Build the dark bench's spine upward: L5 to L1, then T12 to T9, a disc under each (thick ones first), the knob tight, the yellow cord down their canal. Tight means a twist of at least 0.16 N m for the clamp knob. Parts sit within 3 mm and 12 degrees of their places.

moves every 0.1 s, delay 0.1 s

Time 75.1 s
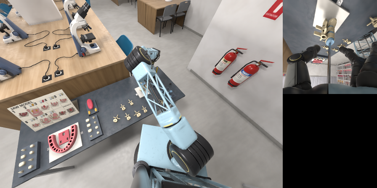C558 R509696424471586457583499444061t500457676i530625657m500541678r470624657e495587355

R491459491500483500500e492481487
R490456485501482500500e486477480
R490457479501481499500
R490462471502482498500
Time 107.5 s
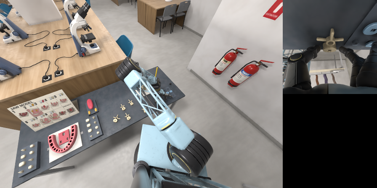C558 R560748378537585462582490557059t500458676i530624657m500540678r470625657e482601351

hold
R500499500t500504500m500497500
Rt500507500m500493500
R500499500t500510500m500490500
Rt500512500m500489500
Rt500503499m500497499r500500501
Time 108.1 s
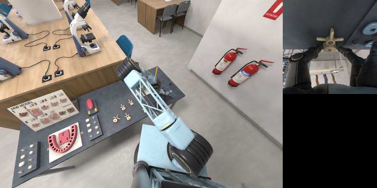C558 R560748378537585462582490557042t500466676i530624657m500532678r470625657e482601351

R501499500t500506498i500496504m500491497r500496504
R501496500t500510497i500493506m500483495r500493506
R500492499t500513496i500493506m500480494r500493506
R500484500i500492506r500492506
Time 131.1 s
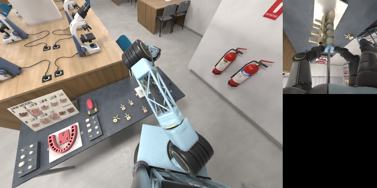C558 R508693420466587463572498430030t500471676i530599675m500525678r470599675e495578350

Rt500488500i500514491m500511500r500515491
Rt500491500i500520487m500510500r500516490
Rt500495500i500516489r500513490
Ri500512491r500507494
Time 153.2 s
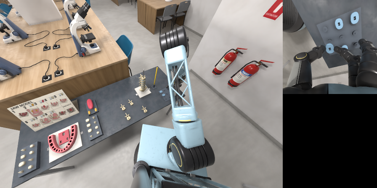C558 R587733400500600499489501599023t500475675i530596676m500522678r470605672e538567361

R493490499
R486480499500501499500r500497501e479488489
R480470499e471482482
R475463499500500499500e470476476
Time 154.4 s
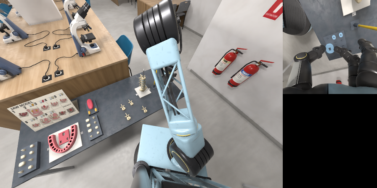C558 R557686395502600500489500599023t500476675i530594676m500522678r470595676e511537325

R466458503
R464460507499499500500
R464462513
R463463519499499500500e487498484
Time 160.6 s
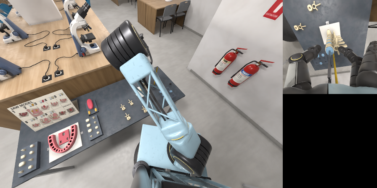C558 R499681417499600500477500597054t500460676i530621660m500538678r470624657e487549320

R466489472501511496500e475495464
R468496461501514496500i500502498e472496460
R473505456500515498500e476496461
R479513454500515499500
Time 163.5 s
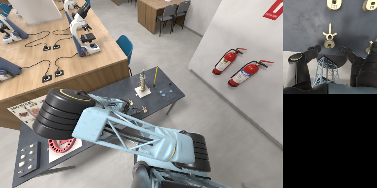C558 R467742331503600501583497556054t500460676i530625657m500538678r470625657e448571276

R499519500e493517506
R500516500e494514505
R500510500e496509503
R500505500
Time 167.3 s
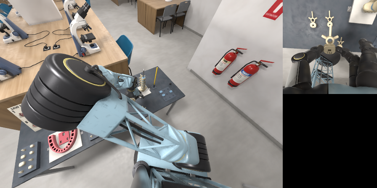C558 R483691364500600505586497551035t500469675i530597676m500527678r470595676e468544277

R517462531500501500500e511490506
R516462531500501500500e512491507
R516462531501501500500e512492508
R515462532501501500500e510493509
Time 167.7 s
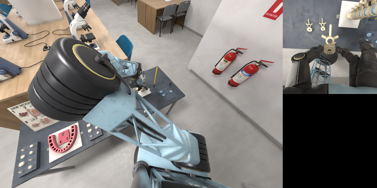C558 R490675378500600506587497549035t500469675i530597676m500527678r470595676e473540280

R513461533e509494511
R512462534e509496513
R512463536e509498516
R513465537e508501520
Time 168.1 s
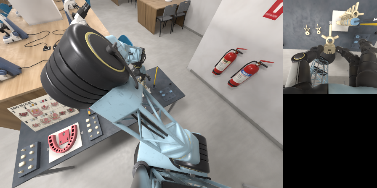C558 R495658393500600506587497549035t500469675i530597676m500527678r470595676e477538285

R513468540499500500500e507504525
R513473542e506508531
R515483545498500499500e505514538
R516493544498500499500e504518542
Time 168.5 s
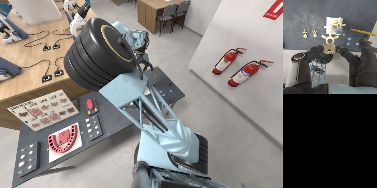C558 R501648411501600503587497549035t500469675i530597676m500527678r470595676e480541299

R513504533498501499500e502518535
R509510520e501514523
R505508509500500500500e500509512
R503504504500500500500e500504506
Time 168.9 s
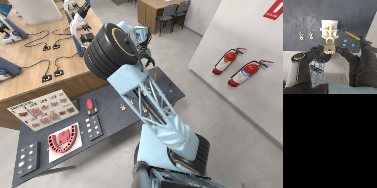C558 R505651419502600501587498548035t500469675i530597676m500527678r470595676e480548310

R501501501
hold
hold
R500500500
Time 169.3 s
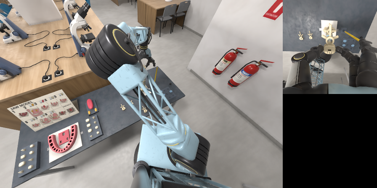C558 R505652419502600501588498548035t500469675i530597676m500527678r470595676e480548311

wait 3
R501501500
R501503500501500500500
R500506500
R500508500
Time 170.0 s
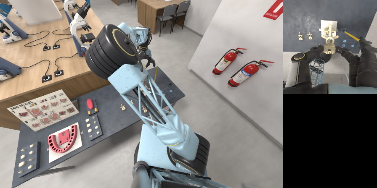C558 R505653420502600502588497548035t500469675i530597676m500527678r470595676e480548311

R500508500
R500508500
R500508500
R501508500
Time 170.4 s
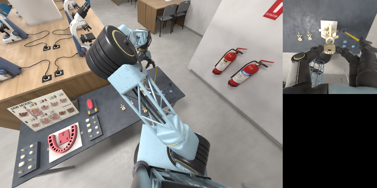C558 R505657420502600502588497548035t500469675i530597676m500527678r470595676e479550312

R501506500
hold
hold
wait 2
R500506499
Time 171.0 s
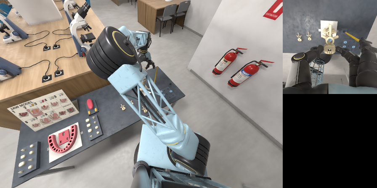C558 R505658420502600502588497548035t500469675i530597676m500527678r470595676e479550312

R500512499
R501519500e495509505
R501525500e494511507
R499530500e494513508
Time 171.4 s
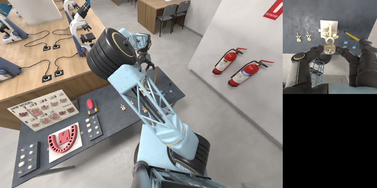C558 R505665420502600502588497548035t500469675i530597676m500527678r470595676e477553314

R499532501e494513509
R500527501501500500500e495511508
R500521500e497508506
R500513500e498506503
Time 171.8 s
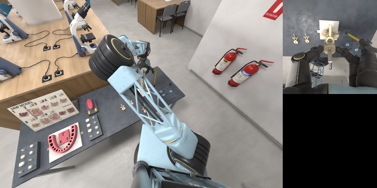C558 R505679420502600502587497548035t500469675i530597676m500527678r470595676e475559318

R500507500
hold
R500501500t500514496i500499500m500481495r500500501
hold
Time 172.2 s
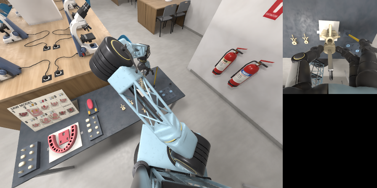C558 R505680420502600503588497548035t500469675i530597676m500527678r470595676e475559318

R500500500
Ri500498500m500480494r500499500
hold
Rt500510497i500499500m500484495
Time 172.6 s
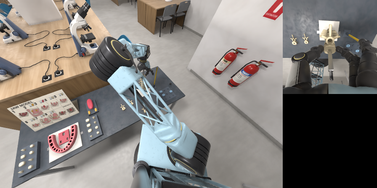C558 R505680420502600503588497548035t500470675i530594676m500528678r470594676e475559318

R500499500t500504499i500501500m500495499r500501500
Rt500499500i500502500m500501500
hold
R501499500t500499500
Rt500499500m500500499
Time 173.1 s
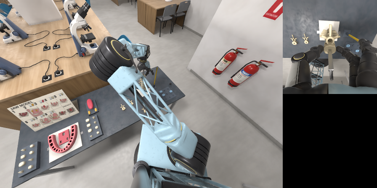C558 R505680420502600503588497548038t500468676i530596676m500530679r470595676e475559318

Rt500497500m500502500
Rt500492500i500509495m500508500r500510495
Rt500489500i500517490m500510500r500517491
Ri500522486m500509499r500521487
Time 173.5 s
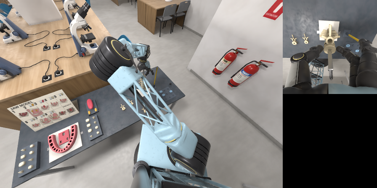C558 R505680420502600503588497548047t500464676i530600674m500534679r470600674e475559318

Rt500495500r500517487
R499499501i500512491m500502500r500510492
R497496505i500507494r500509492
R496492507500499500500i500505496
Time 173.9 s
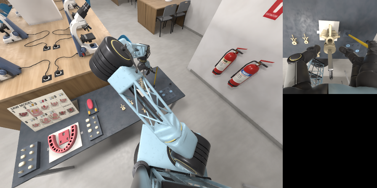C558 R504679421502600503588497548060t500457676i530622659m500541678r470618663e475559318

R500486501500495500500r500505496
R507482489500491500500r500503497
R516484472500487501500r500505496
R523490460500485501500e516466476
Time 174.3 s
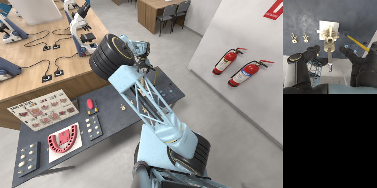C558 R506674418502600503582497557060t500457676i530625657m500541678r470621660e479552314

R528500456500484501500e518468478
R531510459500485501500r500501499e520474486
R534521468499486501500e521484501
R536529478499487500500e521493514
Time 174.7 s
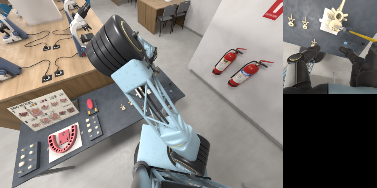C558 R520677399499600504565498576060t500457676i530625657m500541678r470624657e488540309

R537533490499488500500e520502526
R538535499499489500500e520509534
R539536506499489500500e521515539
R539535511500489500500e522518541
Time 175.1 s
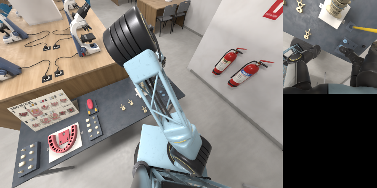C558 R537692398498600502550499586060t500457676i530624657m500541678r470624657e497544323

R539533512500488500500e524519540
R539532513500488500500
R540531514500487500500
R542530515500487500500
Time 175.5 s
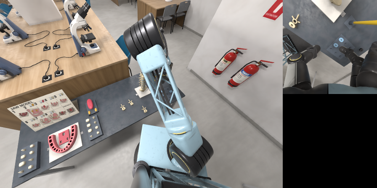C558 R551705402498600501535500594060t500457676i530624657m500541678r470624657e509553340

R543529516500487499500e531523534
R543529517500486499500e531525532
R542528517501486499500e532525529
R541527516501486499500
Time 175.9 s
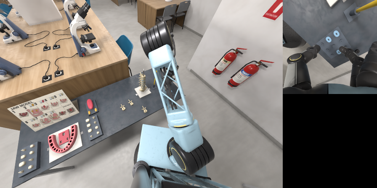C558 R572720411499600499512501599060t500457676i530624657m500541678r470624657e522564354

R540528515500486499500
R539529514500487499500
R534528512501490500500
R526523508501492500500e522520514
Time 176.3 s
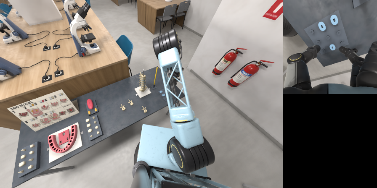C558 R587731416500600498494502600060t500457676i530624657m500541678r470624657e537575364

R515517504
R506511502501498499500
R503504501
hold
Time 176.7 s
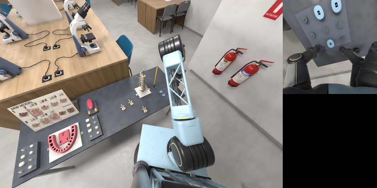C558 R593738418500600499488501599060t500457676i530624657m500541678r470624657e540579367

hold
hold
hold
R500504501t500503500m500496500
R500509502t500505500m500495500
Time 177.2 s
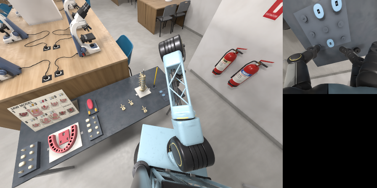C558 R593738418500600499488501599060t500457676i530624657m500541678r470624657e540580368

R500513502m500495500
R500515501t500505500m500495500
R500516501t500505500m500494500
R500516500t500505500
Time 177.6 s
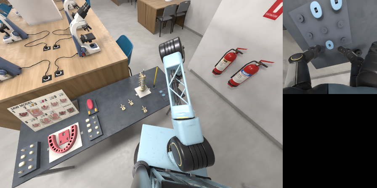C558 R593744419500600499488501599049t500462676i530624657m500535678r470624657e542584370

R500512500t500501500m500497499
R500507500t500506499i500498501m500491498r500497503
Rt500501500i500500499m500499500r500500499
Rt500505499i500499501m500493499r500498502
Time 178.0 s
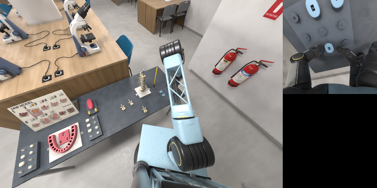C558 R593748419500600499488501599038t500467675i530623659m500528677r470624658e543587371

Rt500500501i500502498m500504501r500501499
Rr500504496
Rr500503497
Rt500499500i500504496r500503497
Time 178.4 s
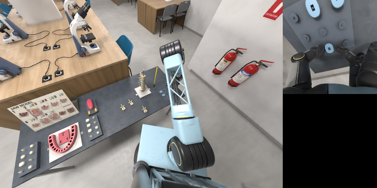C558 R593748419500600499488501599039t500467676i530621660m500529678r470622659e543587371

Ri500505496r500504496
hold
Rt500502500m500499500r500503497
R499500499t500506500m500495500
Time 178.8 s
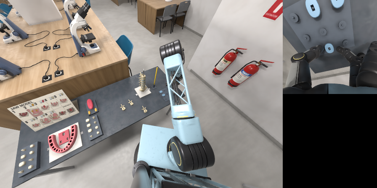C558 R593748419500600499488501599040t500467676i530624657m500530678r470622660e543587371

Rt500509500m500492500
Rt500511500m500489500
Rt500503499i500499500m500496499r500503497
Rt500507497i500496503m500489496r500500499
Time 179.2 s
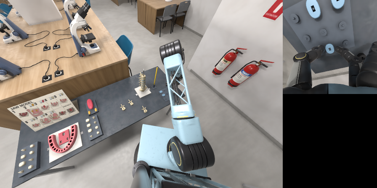C558 R593748419500600499488501599026t500474676i530625657m500524678r470621660e543587371

Rt500511495i500493506m500482492r500497503
R500496500t500513496i500492506m500481493r500494505
R500491499t500513496i500492506m500481493r500494505
R500483500i500492506r500493505e494490495
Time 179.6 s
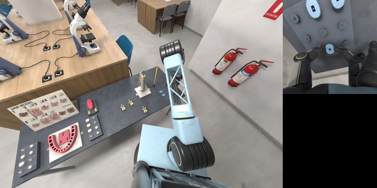C558 R593747419500600499488501599023t500476675i530617663m500522677r470616665e542585370

R499477501t500512496i500492505r500494504e492486493
R499474501i500492505r500496503e493483492
R501474500i500492505r500495503e494484492
R500481500i500492505
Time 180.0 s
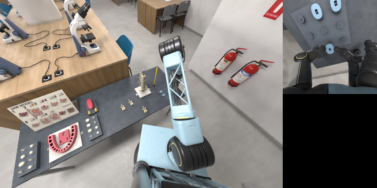C558 R592737419500600500488500599023t500476675i530607669m500522677r470609669e539578367

R500489500i500492505r500498501
Ri500491504r500497501
R501499500
Ri500496502r500496502
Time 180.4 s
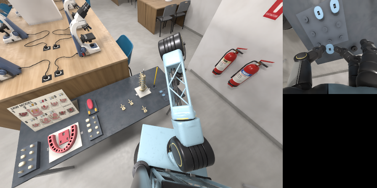C558 R592733419500600499488501599023t500476675i530597675m500522677r470604672e539576366

Rr500494503
hold
hold
R494490501500501500500i500499500r500497501
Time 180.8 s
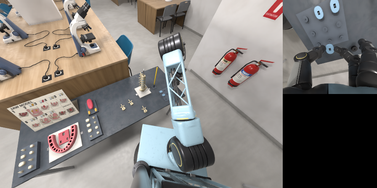C558 R592732419500600499488501599023t500476675i530595676m500522677r470598675e539576366

R488479502
R482469504r500497501
R479465506500501501500
R476461507e477480484
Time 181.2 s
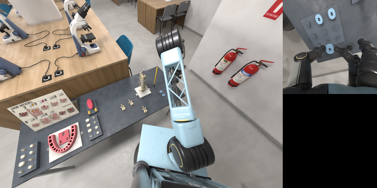C558 R586721421500600500490500599023t500476675i530594676m500522677r470595676e533568360

R474459507
R473457506
R475456505
R476455506
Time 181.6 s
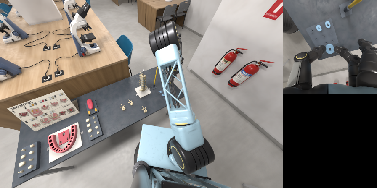C558 R573700424499600500490500599023t500476675i530594676m500522677r470594676e524558351

R475454506e481481478
R475454506
R475454505
R476454504499501500500
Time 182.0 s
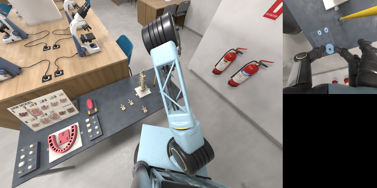C558 R563682426500600500490500599023t500476675i530594676m500522677r470594676e517549341

R474454503e487483478
R469458501e485485477
R464463498500499500500e485486476
R460469495500498500500e485486475
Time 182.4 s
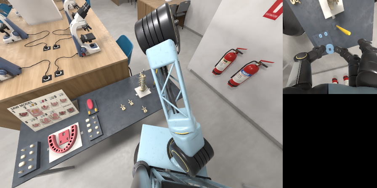C558 R550664426500600500490500600023t500476675i530594676m500522677r470594676e512542331

R456474492500497500500e485487476
R452480490499496500500e485489477
R450486489499495500500e484492478
R449490490500494500500e484495480
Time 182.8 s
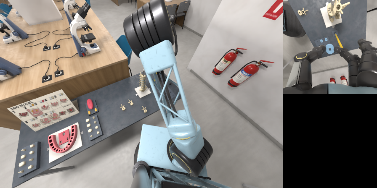C558 R530655422500600500485500599023t500476675i530594676m500522677r470594676e505537320

R449494491500494500500e484498483
R455498494500495501500e486501488
R464501497500495501500
R475502498
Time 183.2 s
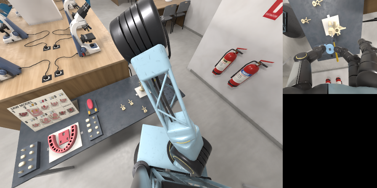C558 R509653419500600500476500597023t500476675i530594676m500522677r470594676e499536314

R484502499499498500500
R490502499
R494501500500499500500
hold
